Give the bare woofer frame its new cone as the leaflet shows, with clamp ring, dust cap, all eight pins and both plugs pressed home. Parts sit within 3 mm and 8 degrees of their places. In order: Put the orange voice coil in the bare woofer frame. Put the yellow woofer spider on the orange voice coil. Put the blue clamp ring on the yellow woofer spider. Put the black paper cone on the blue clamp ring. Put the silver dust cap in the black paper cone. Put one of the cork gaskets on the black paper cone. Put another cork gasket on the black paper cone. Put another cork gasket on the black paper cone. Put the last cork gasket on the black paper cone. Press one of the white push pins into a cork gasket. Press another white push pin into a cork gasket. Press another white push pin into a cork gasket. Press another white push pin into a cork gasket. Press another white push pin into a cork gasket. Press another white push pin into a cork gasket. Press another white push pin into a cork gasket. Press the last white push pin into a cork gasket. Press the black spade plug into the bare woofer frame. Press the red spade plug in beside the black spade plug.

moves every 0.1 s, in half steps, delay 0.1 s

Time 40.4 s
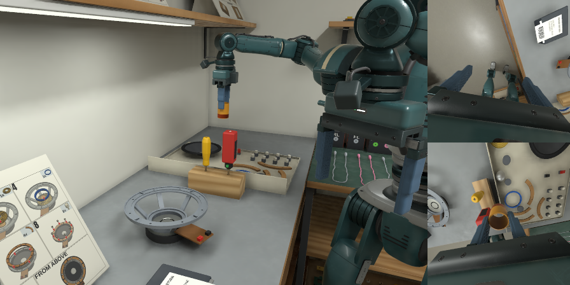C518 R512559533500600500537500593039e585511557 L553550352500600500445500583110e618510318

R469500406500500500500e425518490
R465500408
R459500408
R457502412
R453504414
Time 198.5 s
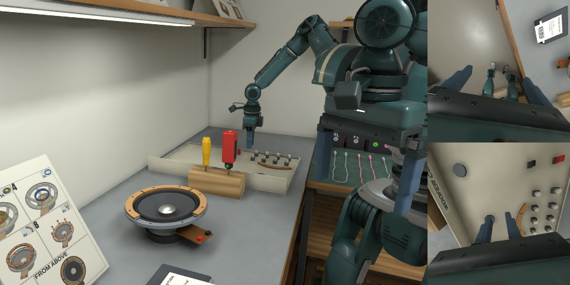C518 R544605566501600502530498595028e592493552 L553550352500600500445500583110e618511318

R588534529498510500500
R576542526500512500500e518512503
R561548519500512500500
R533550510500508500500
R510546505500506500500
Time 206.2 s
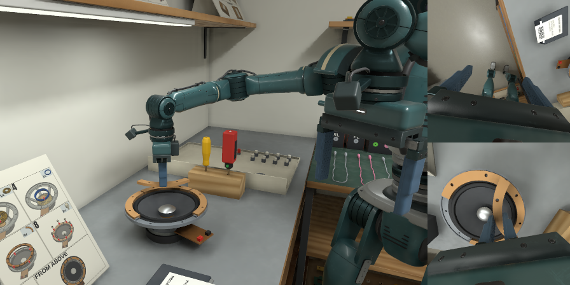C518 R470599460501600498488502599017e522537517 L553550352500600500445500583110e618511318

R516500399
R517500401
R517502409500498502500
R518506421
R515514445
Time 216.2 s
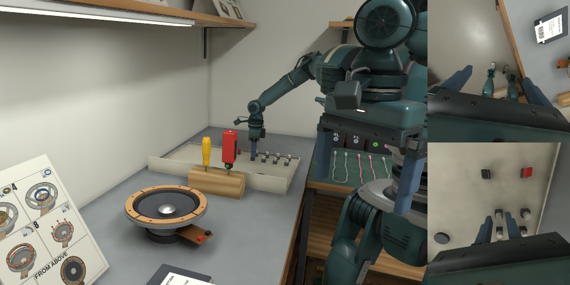C518 R550625595500600500518500598028e596523559 L553550352500600500445500583110e618511318

hold
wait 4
R500500500500500500472
hold
hold
hold
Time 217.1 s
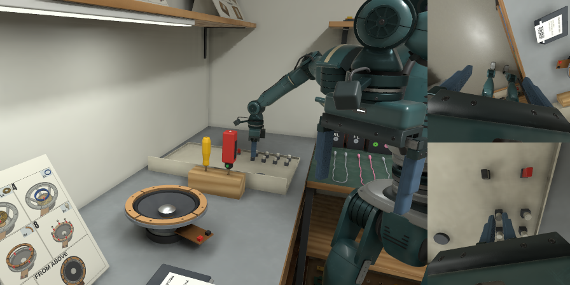C518 R550625595500600500518500598013e596523559 L553550352500600500445500583110e618511318

hold
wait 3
R500488500
R500474498
R500460498500498500500
R496452494500492500500
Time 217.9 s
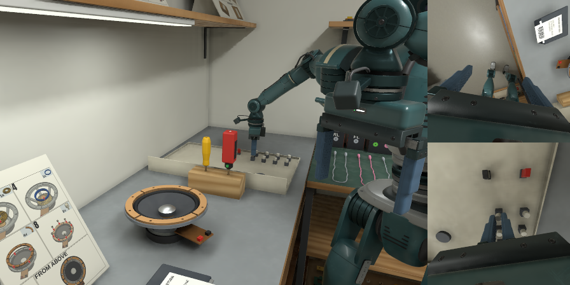C518 R550622595500600500518500598013e597521558 L553550352500600500445500583110e618511318

R481456485498480502500
R464466472498470502500
R446474459498466502500
R431476450498464502500
R427478446500466502500
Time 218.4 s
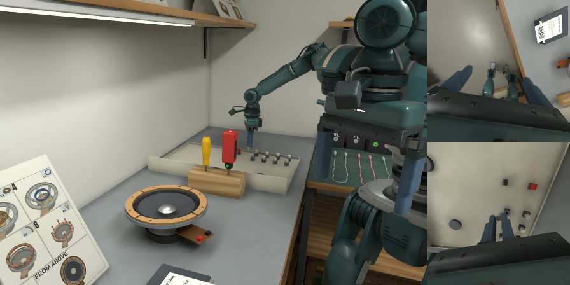C518 R542611589498600499498501600013e597514558 L553550352500600500445500583110e618511318

R429478446500470500500
R425476444500476500500
R421476442500478500500
R419478440500478500500
R416478437500478500500
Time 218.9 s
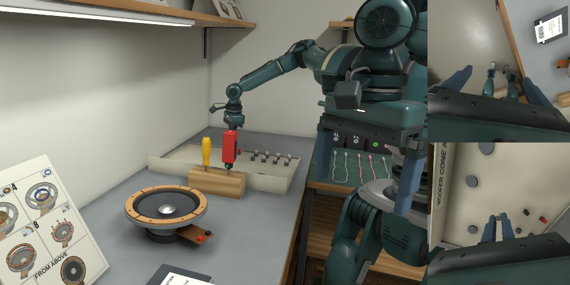C518 R522605574498600498471501596013e586512558 L553550352500600500445500583110e618511318

R418478434500480500500
R422480434500480500500
R424482434500478502500
R428484434500478502500
R432484428500478500500
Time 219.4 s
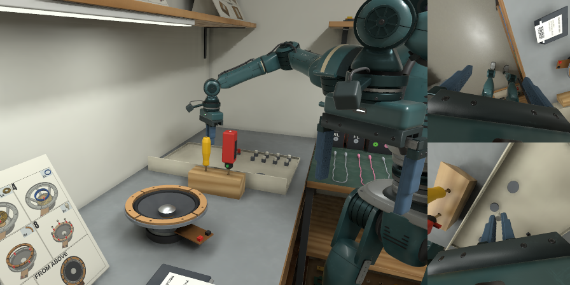C518 R500599556499600498452501587013e570515556 L553550352500600500445500583110e618511318

R435488419500478500500
R443492413500476500500
R449494409502474500500
R457496406502474500500
R463496406500474500500
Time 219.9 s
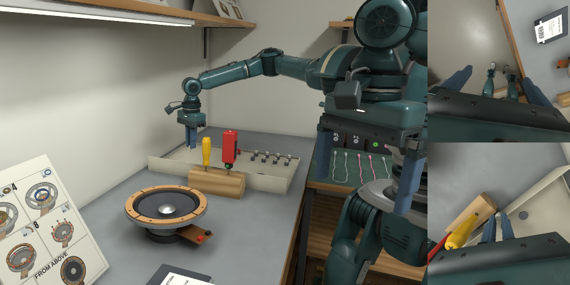C518 R483596533499600499433500574013e554521550 L553550352500600500445500583110e618511318

R469496402500480500500
R474498397500488500500
R482500397500492500500
R492500398500494500500
R498500398498496500500e460512464
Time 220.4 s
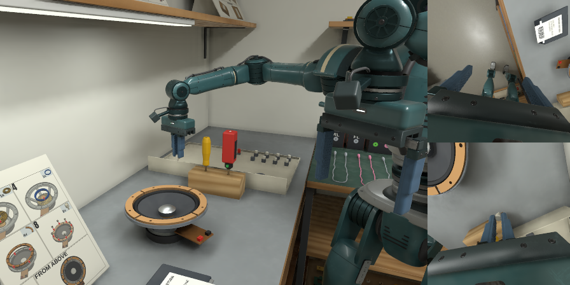C518 R475595506500600499422500562013e541527541 L553550352500600500445500583110e618511318

R504502398500496500500
R506500397500496500500
R508500399500496500500
R511498401498496500500e461510452
R514498399498496500500
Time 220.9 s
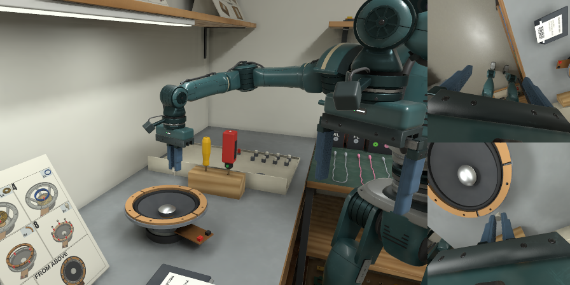C518 R476595477500600499419500559013e530532530 L553550352500600500445500583110e618511318

R517498401500496500500
R519500403500496500500
R521500401500494500500
R521502401500494500500e468508432
R521502407500494500500
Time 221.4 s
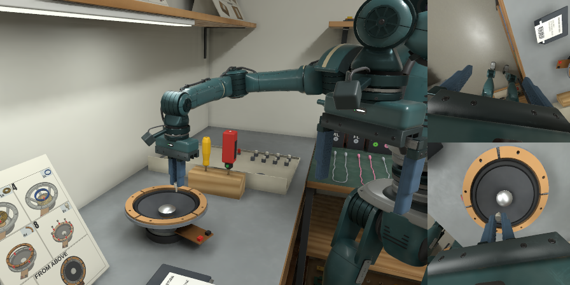C518 R481595450500600499417500556013e520535514 L553550352500600500445500583110e618511318

R519502417498494500500
R515510439498494500500
R510518463500496500500
R505518482
R502512494500498500500
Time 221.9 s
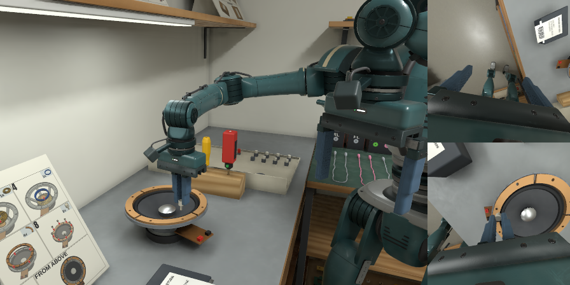C518 R485597431500600499414501551013e515538500 L553550352500600500445500583110e618511318

R500506500
hold
hold
hold
hold
R502508502498500498500
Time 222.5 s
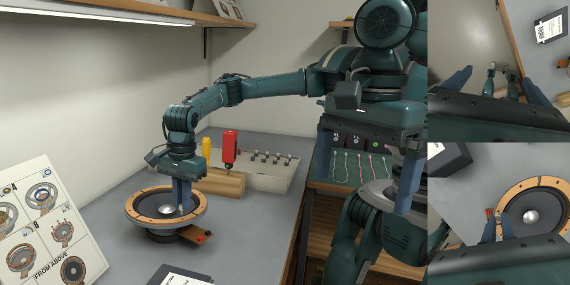C518 R486599430500600499414501551013e515538499 L553550352500600500445500583110e618511318

R502514502496500494500
R502512502
R500506500498500498500
R502504500
hold
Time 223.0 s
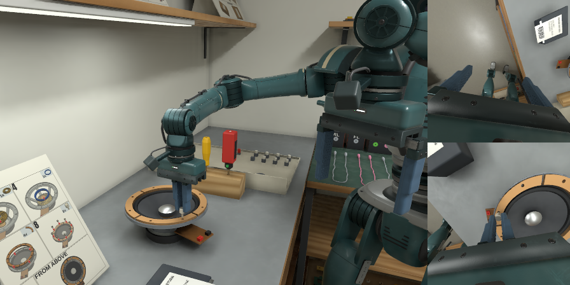C518 R486601430503600497414504550013e516539500 L553550352500600500445500583110e618511318

hold
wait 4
R500502500
R500506498
R500506498
R500506500
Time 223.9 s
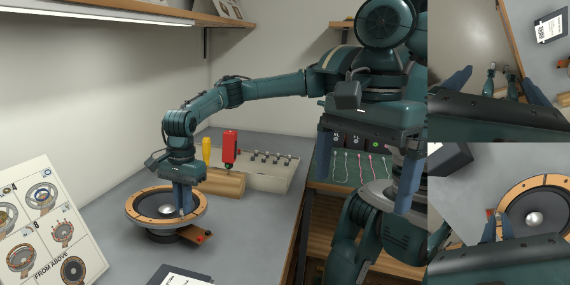C518 R486602430503600497414504550013e516540500 L553550352500600500445500583110e618511318

hold
R498504500
R500506500
R500506500
R500508500
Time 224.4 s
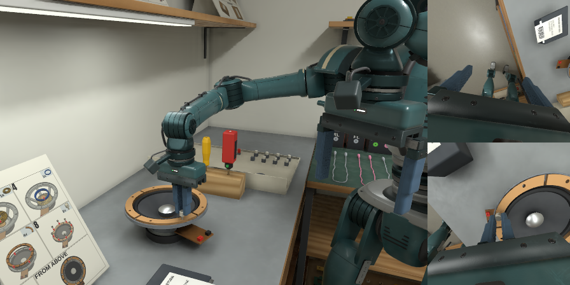C518 R486603430503600497414504550013e516540500 L553550352500600500445500583110e618511318

R500508500
R500500500
hold
R500496500
hold
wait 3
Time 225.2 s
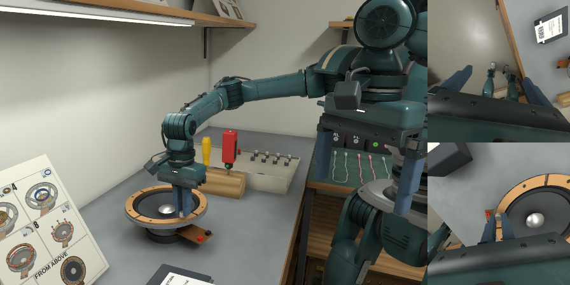C518 R486604430503600497414504550013e516541500 L553550352500600500445500583110e618511318

R500498500
R500500500
R500502500
hold
R500504500
R500506500
R502508500
R502508500
R502508500
R502508500500500498500
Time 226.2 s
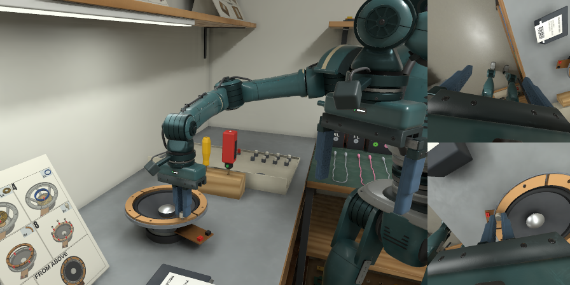C518 R486604430503600497414504551013e516541500 L553550352500600500445500583110e618511318

R500510500
hold
R500510500
hold
hold
R500510500
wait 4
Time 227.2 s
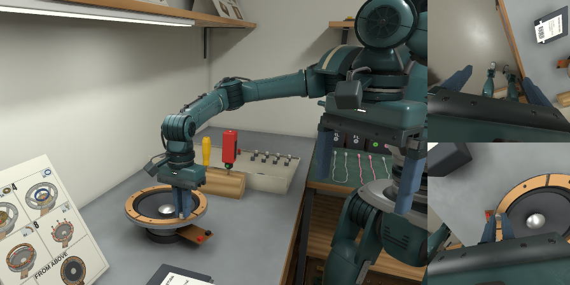C518 R486605430503600497414505551013e516541499 L553550352500600500445500583110e618511318

R500512500
R500514500
R502514502
R502516502
hold
R502514502
R502514502
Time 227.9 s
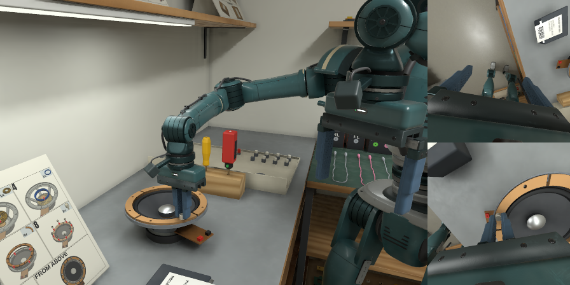C518 R486606430503600496414505551013e516541500 L553550352500600500445500583110e618511318

R502514502
R502514502
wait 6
R502510500
R502508500
R502504502
R502502502
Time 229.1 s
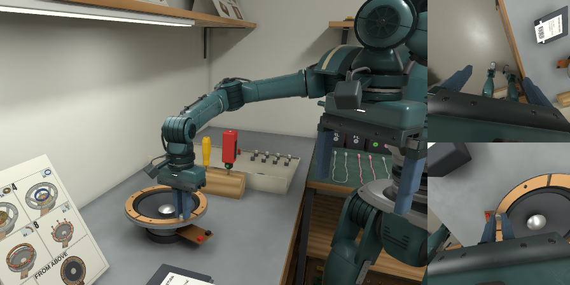C518 R486606430503600497414504551013e516542499 L553550352500600500445500583110e618511318

R502500500
R502498500
R502496500
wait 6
R500500500500500500500
hold
hold
hold
R500500500500500500515
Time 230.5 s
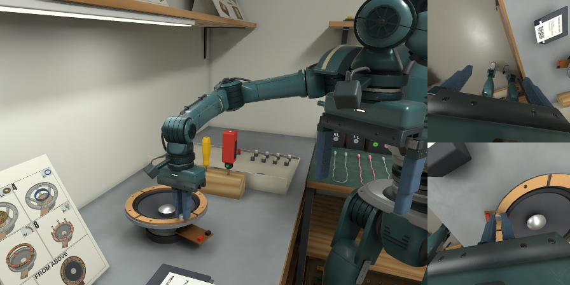C518 R486606430503600497414504551013e516542499 L553550352500600500445500583110e618511318

hold
hold
hold
hold
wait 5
R502486500
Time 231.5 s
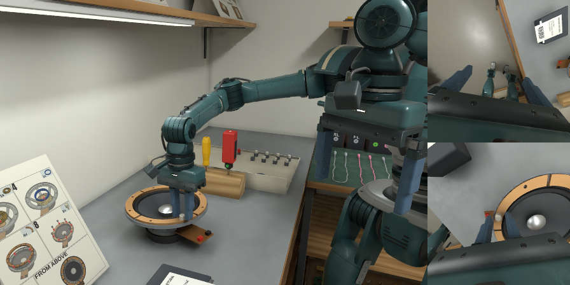C518 R486606430503600497414504551028e516542499 L553550352500600500445500583110e618511318

R500472502
R496460508500502500500
R495456522500506500500
R491464555500508500500
R487480585502508500500
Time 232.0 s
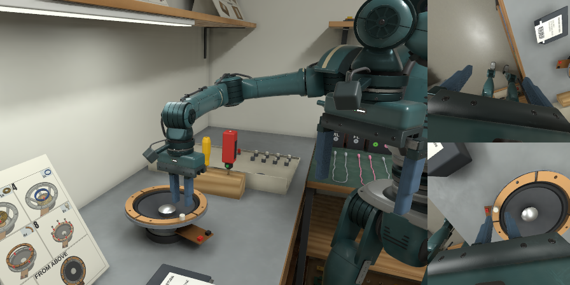C518 R485597434503600497415504553028e516539502 L553550352500600500445500583110e618511318

R485490599502506500500
R486494603500506500500
R486494603500506500500
R486496603500504500500
R488498603502504500500
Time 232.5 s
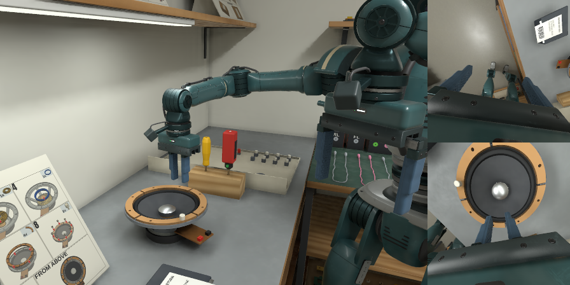C518 R481594461502600497419504558028e524535521 L553550352500600500445500583110e618511318

R492498601502506500500
R494498601
R492500601500504500500
R492498603500506500500
R496498602502506500500
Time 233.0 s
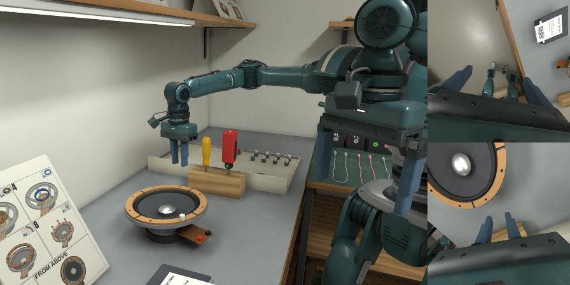C518 R479594490502600497421504562028e535530536 L553550352500600500445500583110e618511318

R498498604502508500500
R502498604502510500500
R506500604502520502500
R510500600502532502500
R514500599502536502500e539486526
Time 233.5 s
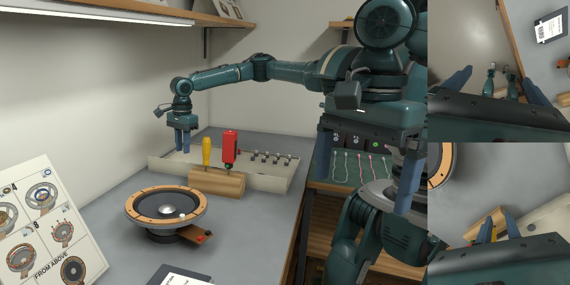C518 R479594518501600498431502572028e546525545 L553550352500600500445500583110e618511318

R517500597502536502500
R529500591502532502500
R541500586502526500500
R551502581502516500500e551482521
R559506581502508500500
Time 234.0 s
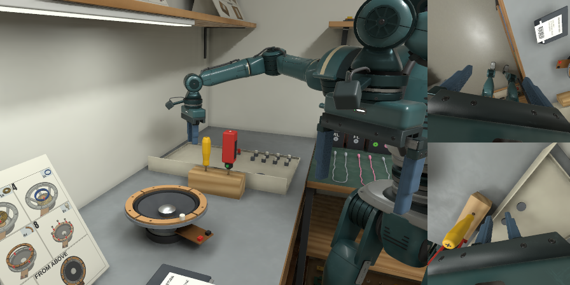C518 R487593544500600500454500589028e558520552 L553550352500600500445500583110e618512318

R562506579502506500500
R566508578502506500500
R570508574
R574510570500504500500e563492513
R576514568500506500500
